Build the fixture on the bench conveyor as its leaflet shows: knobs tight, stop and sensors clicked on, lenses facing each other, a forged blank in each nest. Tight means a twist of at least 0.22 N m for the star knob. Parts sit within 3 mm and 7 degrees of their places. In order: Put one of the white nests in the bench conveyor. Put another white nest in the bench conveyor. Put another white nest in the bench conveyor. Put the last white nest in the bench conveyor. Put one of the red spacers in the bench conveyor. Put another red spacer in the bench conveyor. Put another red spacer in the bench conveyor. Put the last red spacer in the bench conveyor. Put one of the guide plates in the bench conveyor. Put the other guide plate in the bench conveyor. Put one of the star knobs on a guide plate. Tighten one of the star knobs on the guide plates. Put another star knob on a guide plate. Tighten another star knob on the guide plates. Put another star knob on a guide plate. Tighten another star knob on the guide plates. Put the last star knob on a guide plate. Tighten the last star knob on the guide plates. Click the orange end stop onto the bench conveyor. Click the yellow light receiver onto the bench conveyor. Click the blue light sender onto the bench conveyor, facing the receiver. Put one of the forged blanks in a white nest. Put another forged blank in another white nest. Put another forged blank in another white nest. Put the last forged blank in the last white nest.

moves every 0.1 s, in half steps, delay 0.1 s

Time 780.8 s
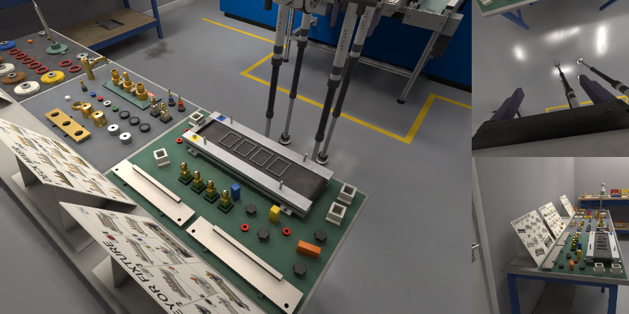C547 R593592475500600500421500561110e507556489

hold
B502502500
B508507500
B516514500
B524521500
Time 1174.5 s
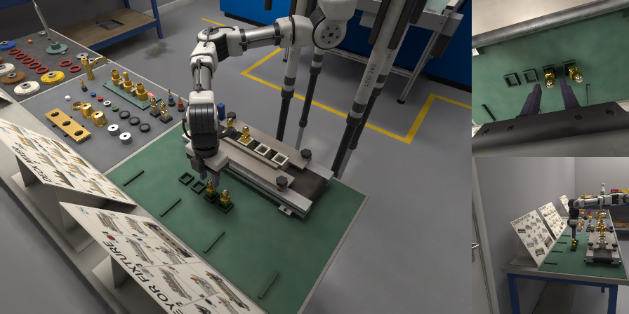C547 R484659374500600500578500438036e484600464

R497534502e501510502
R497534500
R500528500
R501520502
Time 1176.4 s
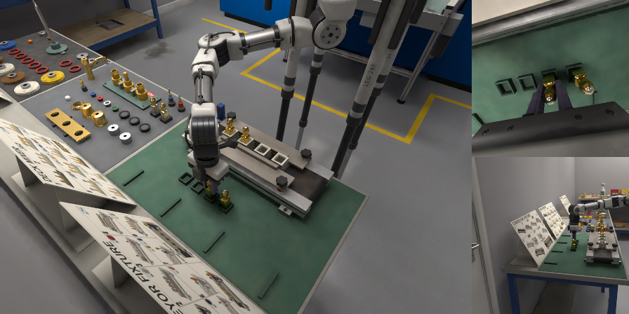C547 R483667375500600500578500438021e485604465

R503438500
R508426504e495460504
R518424514e495458514
R532430526e496466521
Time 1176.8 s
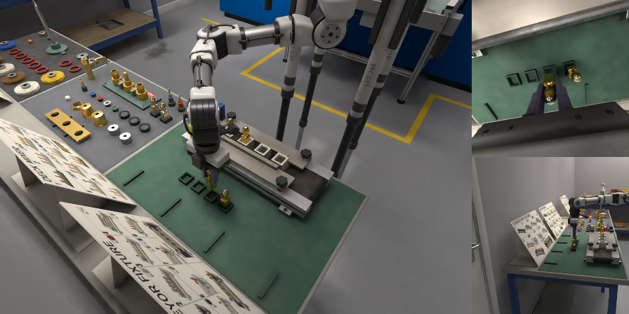C547 R485654375500600500578500438021e484598465

R547438535e496472528
R556446543e497476532
R565460549e498482537
R571474554e499490536
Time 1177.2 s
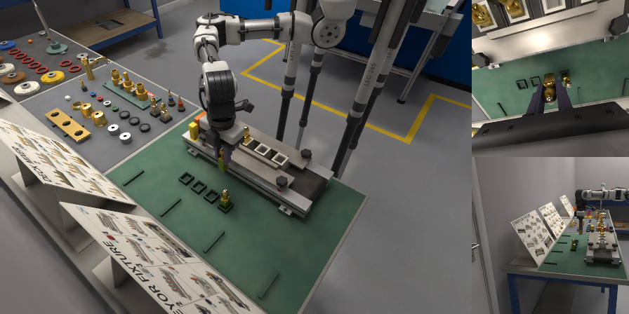C547 R495642383499600499578500438021e483591471

R572488555e501498537
R572496555e503504533
R574498554e501504532
R573502553e502504526
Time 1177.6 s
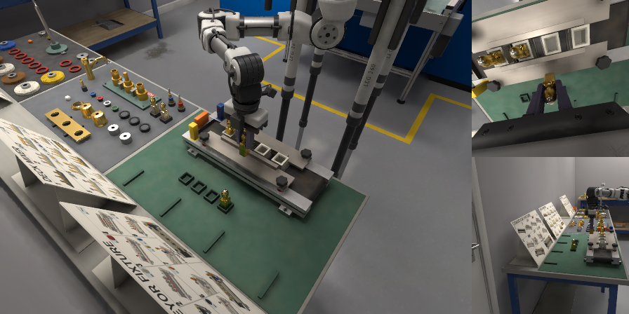C547 R510639395499600499578500438021e483591479

R561510547e503508520
R544512534e502506516
R526518521
R510516507
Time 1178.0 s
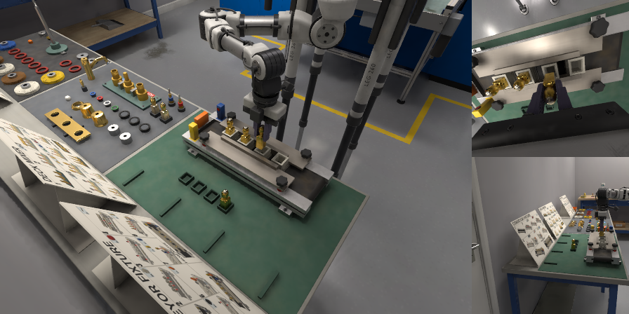C547 R522642403500600500578500438021e484592484

hold
hold
hold
R500502500
R500506500
